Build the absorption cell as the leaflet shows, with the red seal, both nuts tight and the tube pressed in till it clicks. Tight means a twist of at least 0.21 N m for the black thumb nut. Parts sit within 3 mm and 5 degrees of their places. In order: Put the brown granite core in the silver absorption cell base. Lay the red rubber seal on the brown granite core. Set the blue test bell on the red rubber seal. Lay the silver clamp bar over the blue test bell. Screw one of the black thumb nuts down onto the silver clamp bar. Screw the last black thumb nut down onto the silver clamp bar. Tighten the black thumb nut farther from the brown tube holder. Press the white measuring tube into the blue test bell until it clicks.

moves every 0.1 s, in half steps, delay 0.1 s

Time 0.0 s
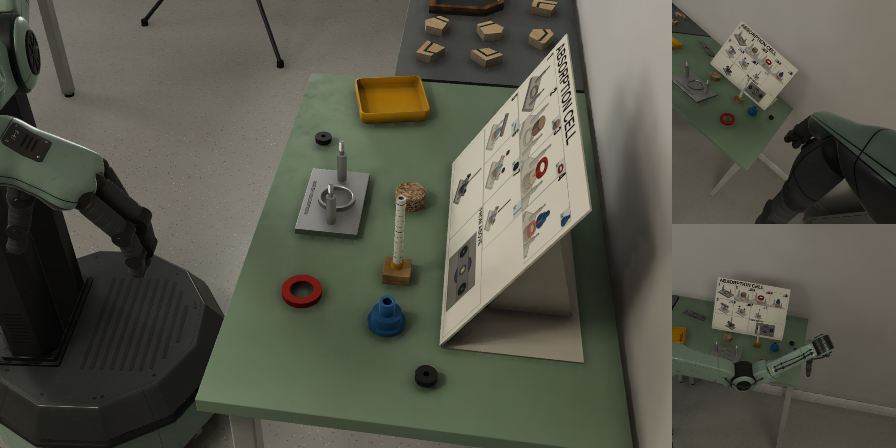C541 R431643408500600500600500495115t519487648i527625649m505626650r484626645e391626479

hold
R503500503 B501500499
R505500504500498500500 B502500495
R504500506 B503500491
R501498507500498500500 B505500487
R505500509500496500500 B507500484
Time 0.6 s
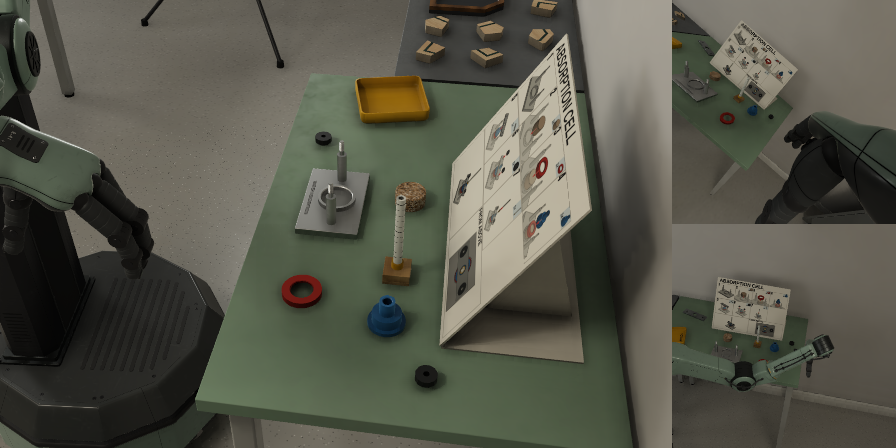C541 R430643407500600500600500494115t519487648i527625649m505626650r484626645e390627479

R511500511500496500500 B507500481
R515500515500496500500 B507500480
R516500518500494500500 B508500480
R521500517500492500500 B508500481
R527500518500494500500 B507500483
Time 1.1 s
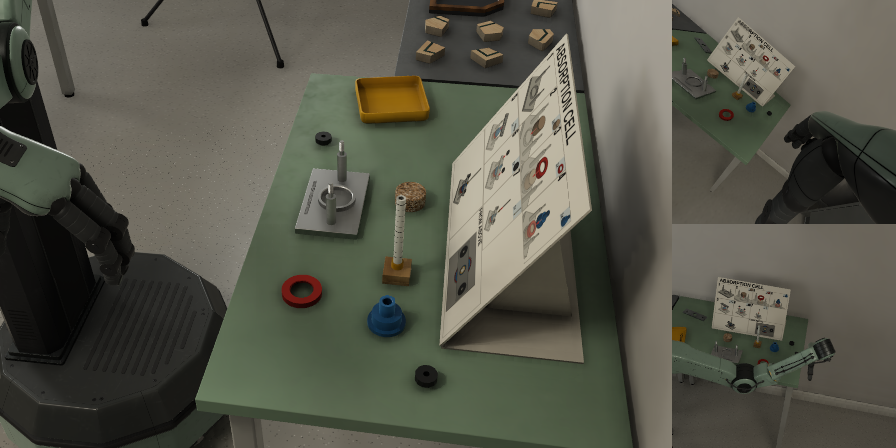C541 R426643406500600500600500492115t519487648i527625649m505626650r484626645e390628478

R528500516500494500500 B505500486
R526500515502494501500 B504500490
R522498514502494501500 B502500495
R521498511500496500500
R518500508
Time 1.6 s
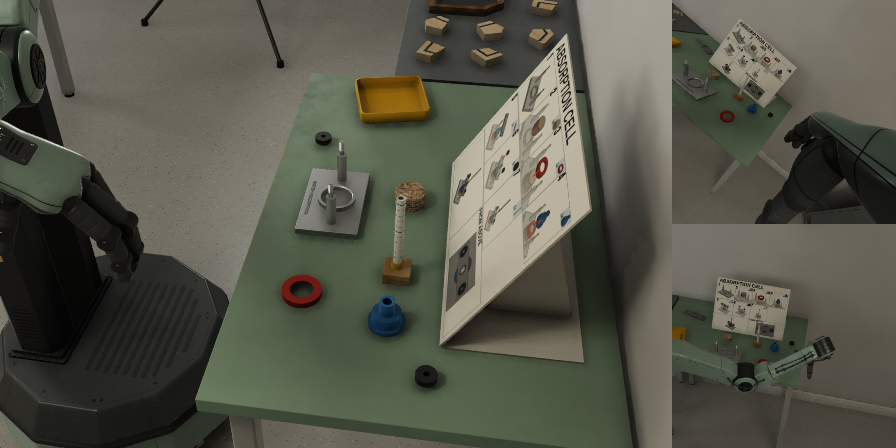C541 R429643407500600500600500494115t519487648i527625649m505626650r484626645e392629477

R513500505501498498500
R507500503
hold
hold
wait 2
Ri501500500r500492501
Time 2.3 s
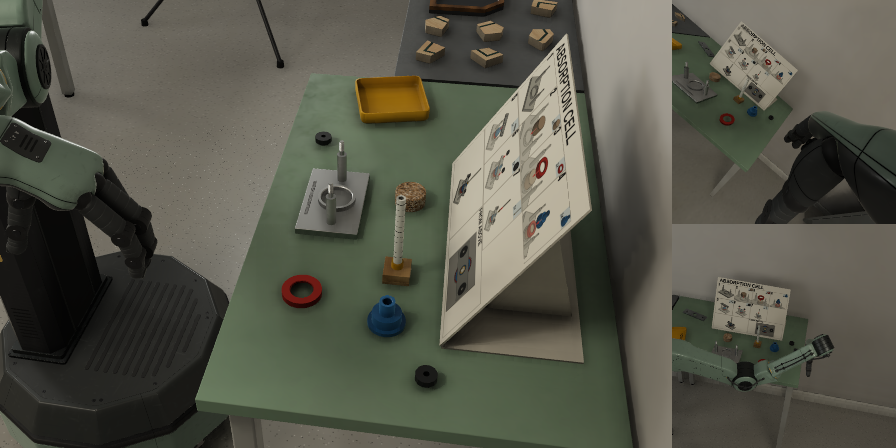C541 R432643408501600500600499495115t519487648i527625649m505626650r484626645e394630477

Ri502500500m501500500r500462497
Ri503500500m502500500r502428468
Rm503500500r502437444
Rr504467442
Rr501493466
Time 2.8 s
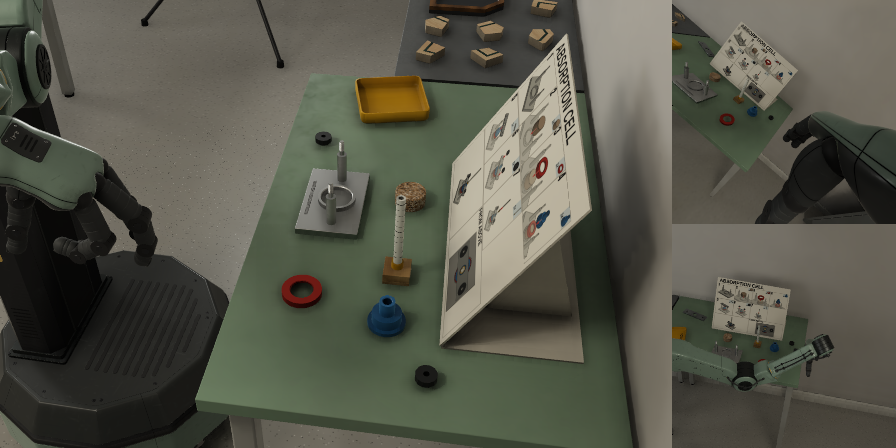C541 R431643408501600500600499495115t519487647i530625649m508626650r486549593e394630477

hold
Rr500500496
R508502508500502500500t500503501i500494501m500497500
R520510524500508500500t500506501i500491501m500493500
R535518541500514500500t500509501i500489500m500491500
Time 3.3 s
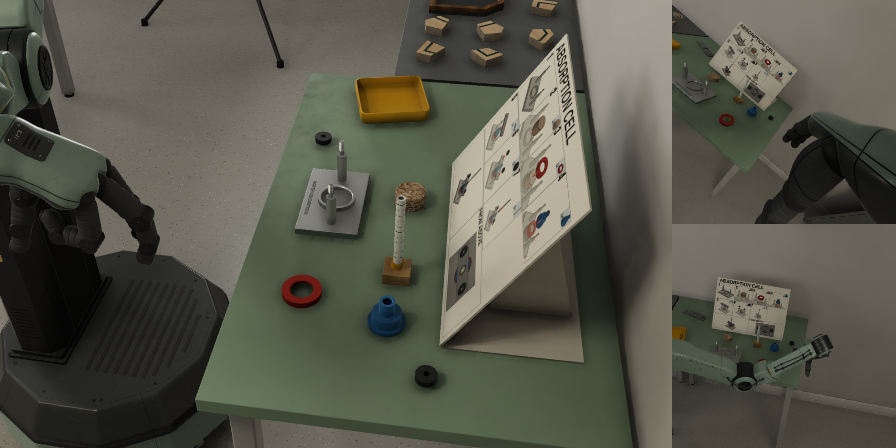C541 R433643409501600500600499493115t520488648i530621650m508624650r486548580e394631478

R550526558500520500500t500510500i500490500m500490500
R558530568500524500500t500510500i500490500m500490500
R561532571500526500500t500511500i500490500m500489500
R561534571502526501500t500511500i500490500m500489500
R563534572502524501500t500511500i500496500m500490500
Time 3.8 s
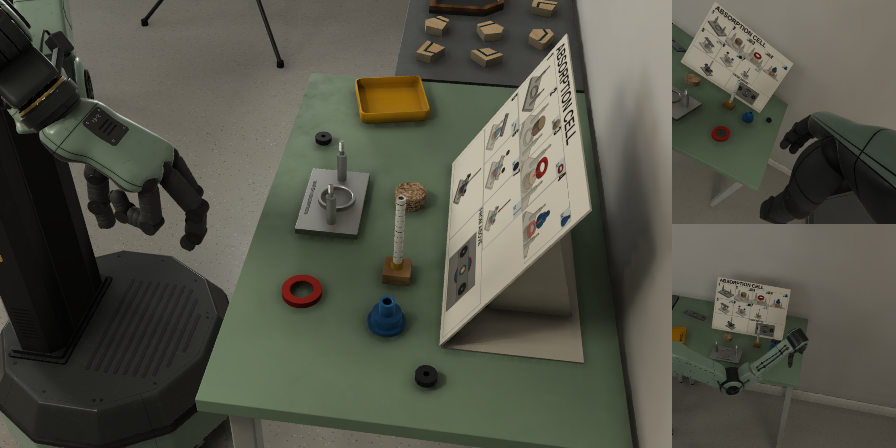C541 R447651426501600500596499472082t520505649i530604650m508607650r486549580e401648491

R563532572500524500500t500504500i500497500m500495500
R561532571500526500500t500503500m500497500
R559534570500526500500t500504500i500496500m500498500
R559534570500524500500t500499500i501499500m500499500
R561534573502524501500t500501500i500499500m500499500
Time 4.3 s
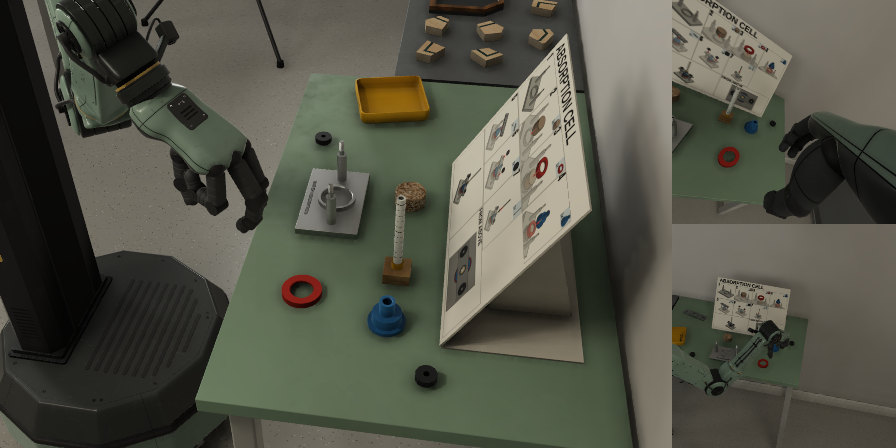C541 R466661448500600500585500447066t520514649i530598650m508599650r486549580e411665514

R563534572501524498500i500501500
R566534571500524500500t500501500
R567532569500520500500
R567530567500516500500
R570532566500514500500
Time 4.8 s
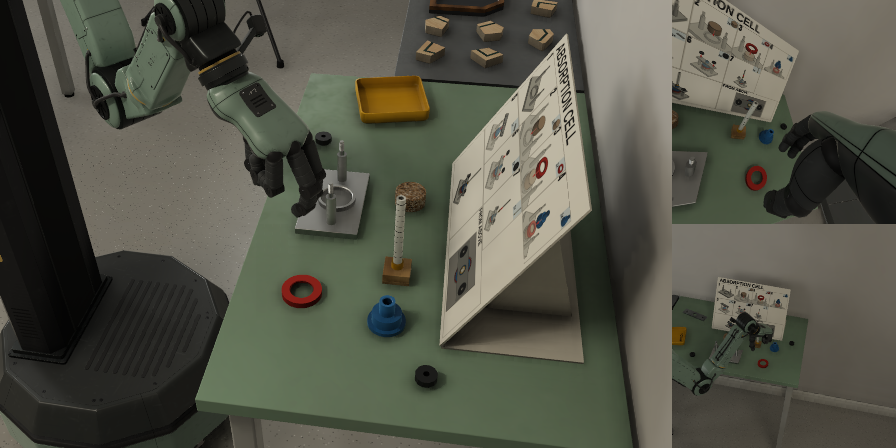C541 R485670467500600500572500430066t520514649i530599650m508599650r486549580e417671531

R573532565500512500500
R571532564500512500500
R571532564500514500500
R570530566501514498500
R570530566499512497500
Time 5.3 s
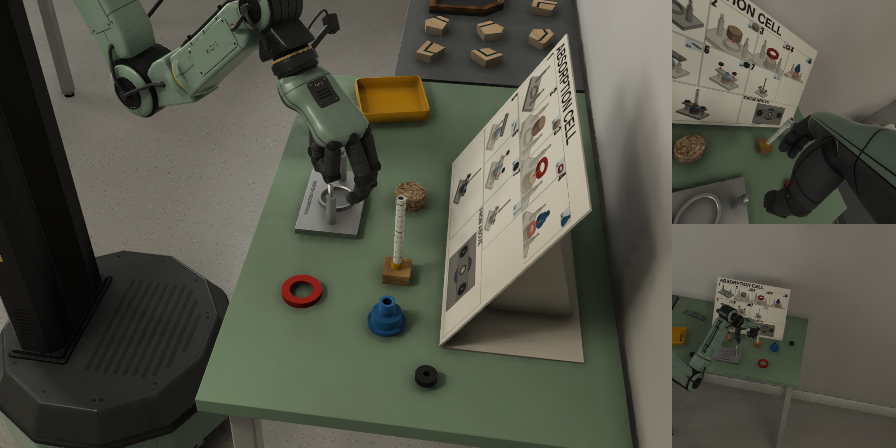C541 R505679486500600500562500421066t520514649i530599650m508599650r486549580e424672543

R570532566498512499500
R569532568500514500500
R570530566501514498500
R567534563501514498500
R559540557500512500500
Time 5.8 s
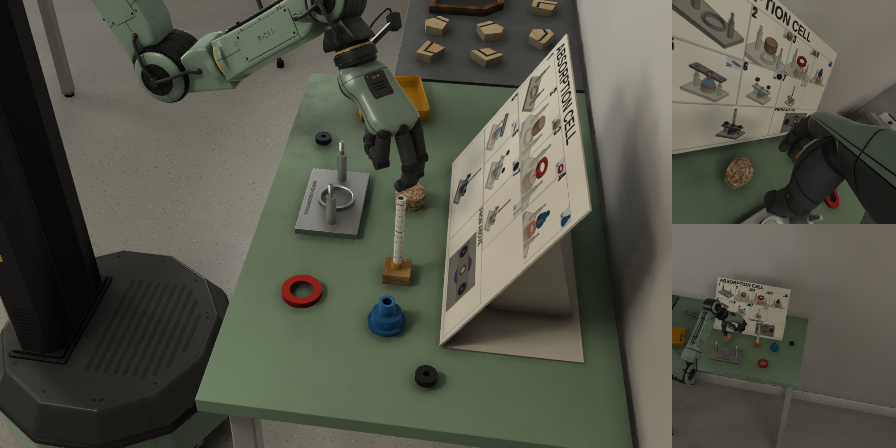C541 R524688504500600500550500414066t520514649i530599650m508599650r486549580e432670551

R543544542500508500500
R520542519
R505534504
R498516499
hold
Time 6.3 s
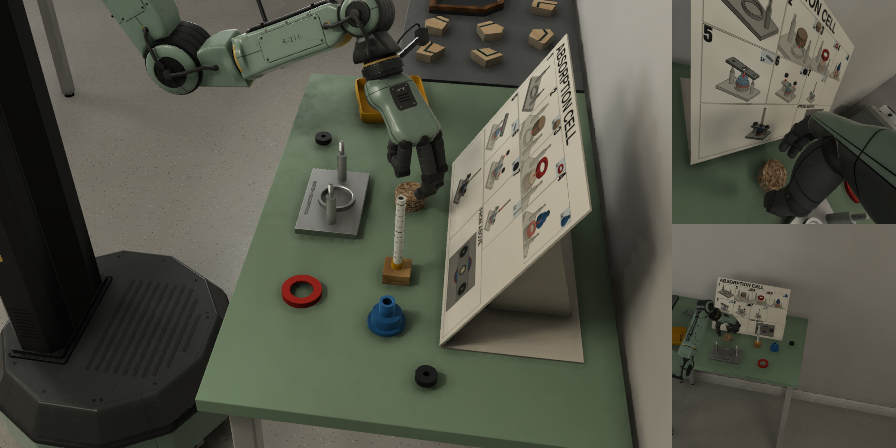C541 R530698509500600500547500412066t520514649i530599650m508599650r486549580e434669554

hold
hold
R500518496
R499534491
R499536493
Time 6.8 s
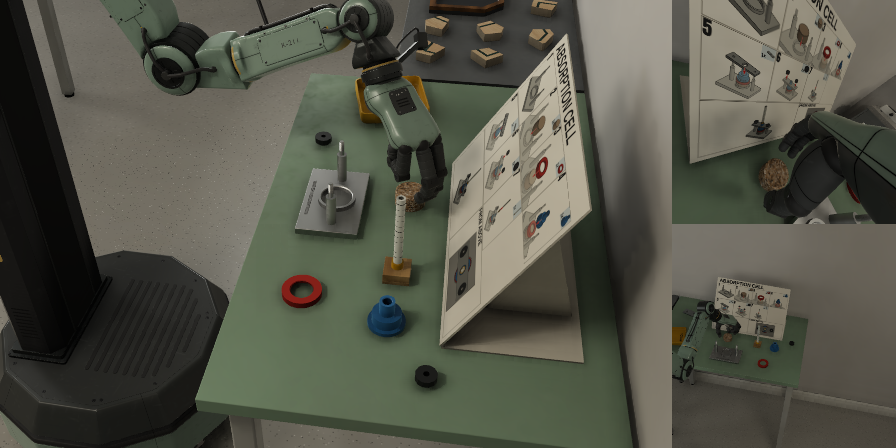C541 R530701509500600500547500412066t520514649i530599650m508599650r486549580e433670554

R500530496
R501518498
hold
hold
hold
Rt500503500i500497500m500496500
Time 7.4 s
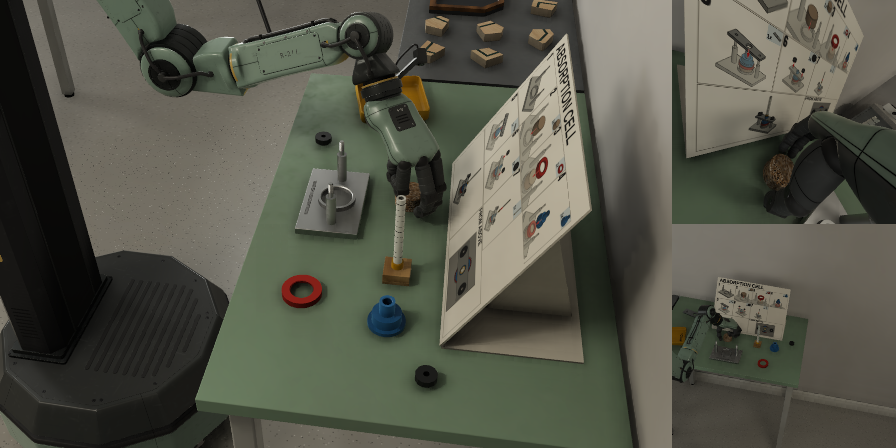C541 R530706508500600500547500412066t520514649i530599650m508599650r486549580e432671554

Rt500505500i500495500m500495500
Rm500495500
Rt500504500i500495500m500495500
Rt500504500i500495500m500495500
Rt500504500i500495500m500495500
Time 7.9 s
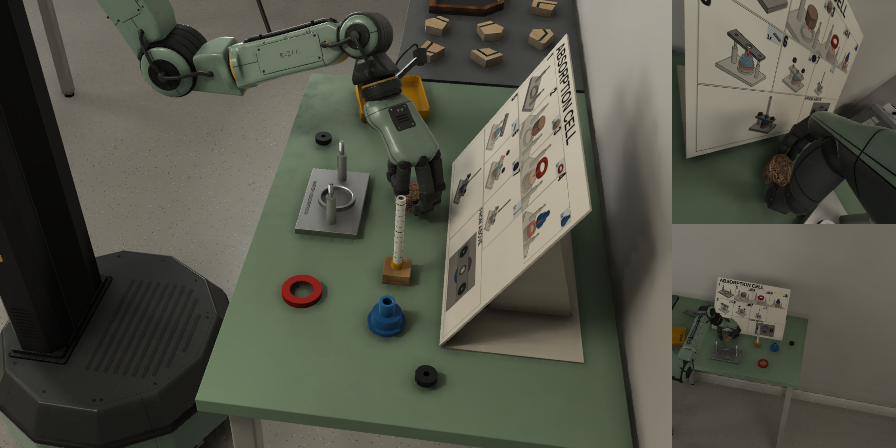C541 R530706508500600500547500412054t520519649i530592650m508592650r486549580e432671554

Rt500504500i500495500m500495500
Rt500504500i500494500m500495500
Rt500504500i500495500m500495500
Rt500502500i500499500m500499500
Rt500507499i500498499m500498499r500500498
Rt500512498i500495499m500496498r500500496
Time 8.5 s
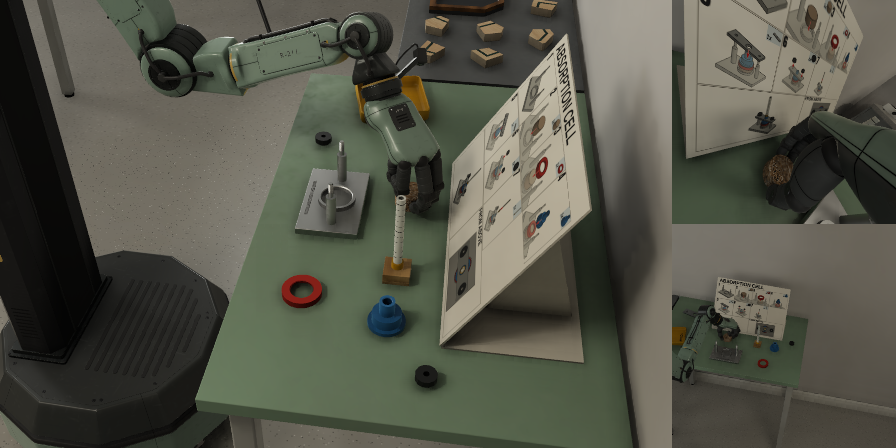C541 R530706508500600500547500412045t520522649i531586650m508586650r486549579e432671554

Rt501514498i499494499m500494498
R500500500t501514498i499493499m500493498r500500496
Rr500500497
Rm500492498r500500497
Rr500501497
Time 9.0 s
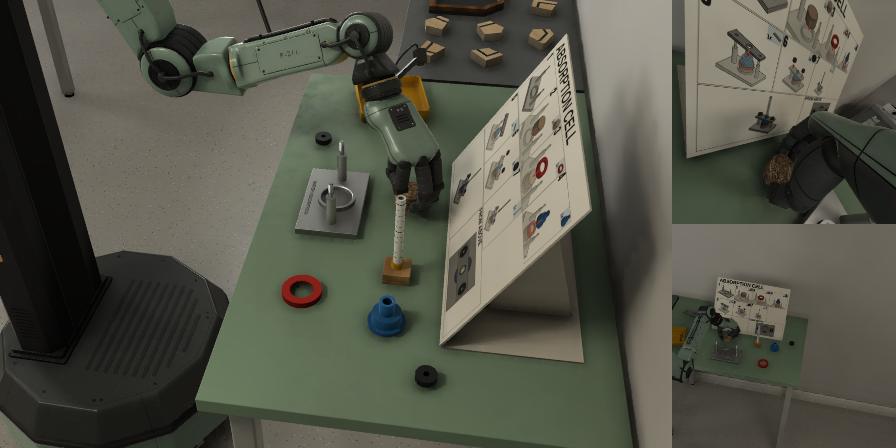C541 R530706508500600500547500412043t520524649i531586650m508586650r487549573e432671554

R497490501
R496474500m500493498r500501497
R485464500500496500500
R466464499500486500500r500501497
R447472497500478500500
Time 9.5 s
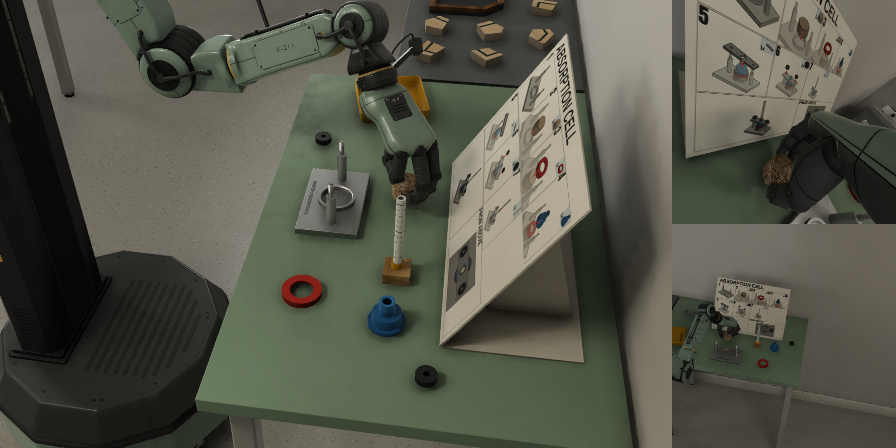C541 R526699508500600500552500414043t520524649i531586650m508585650r486550569e429672554

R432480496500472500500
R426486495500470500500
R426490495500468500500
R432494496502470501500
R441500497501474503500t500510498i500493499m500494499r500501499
